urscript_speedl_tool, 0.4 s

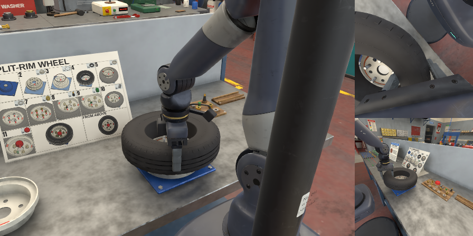R 1 470 642, 0 100 0, 10 0 -99, 69. Base. Camera 573, 1 48 88, 100 -2 0

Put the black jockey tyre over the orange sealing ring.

speedl(in_tool([-0.002, 0.006, 0.018, 0.11, -0.02, 0.00]), a=5)
rq_move(119)
set_base([0.000, 0.000, 0.000])
